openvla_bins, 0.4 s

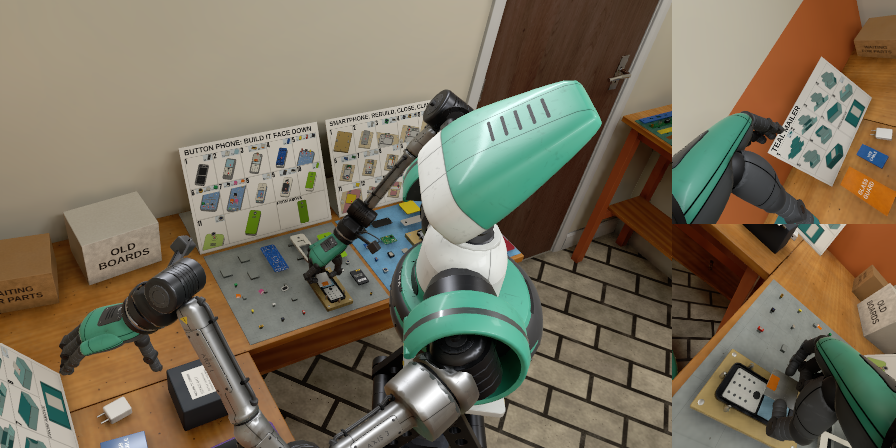R -37 152 1738, -10 75 65, -88 24 -41, 19, tips 17 23 107, 17 69 107, 6 44 67, -10 41 59, -22 40 54. L -326 201 960, -10 76 64, 99 13 0, 96, tips 15 12 123, 21 -106 124, 4 -106 125, -13 -107 122, -28 -104 102. Base. Camera 2098, 11 -76 -64

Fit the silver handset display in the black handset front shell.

133 124 138 131 127 129 10 128 128 128 128 128 128 128 128 128 128 128 128 128 128 128 128 128 128 128 128 128 255 128 128 128 128 128 128 128 128 128 128 128 128 128 128 128 128 128 128
